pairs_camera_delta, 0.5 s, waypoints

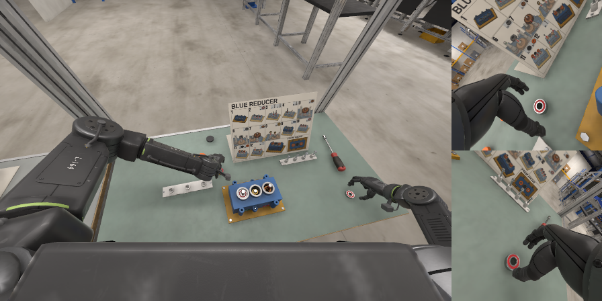R 565 174 650, 0 56 83, -21 -81 55, 48, tips 12 8 104, 20 69 106, 5 70 105, -8 33 56, -18 33 50. L -30 82 703, 0 56 83, -26 80 -54, 72, tips 13 5 104, 20 -80 105, 5 -81 105, -8 -34 55, -18 -33 50. Base. Head 0 56. Camera 1549, 0 -56 -83

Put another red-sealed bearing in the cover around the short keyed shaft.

R: position x=+0 y=+0 z=+0 grip=-1 thumb thumb_x=+0 thumb_y=+0 thumb_z=+0 index index_x=+0 index_y=+0 index_z=+0 little little_x=+0 little_y=+0 little_z=-1 | L: position x=+3 y=-8 z=+12 grip=-24 thumb thumb_x=-1 thumb_y=-15 thumb_z=+0 index index_x=+0 index_y=+11 index_z=+0 middle middle_x=+0 middle_y=+10 middle_z=+0 ring ring_x=+0 ring_y=+0 ring_z=-1 little little_x=+0 little_y=+0 little_z=+0 | base forward=+0 left=+0 turn_left=+0.0 | head pan=-0.2 tilt=+0.0
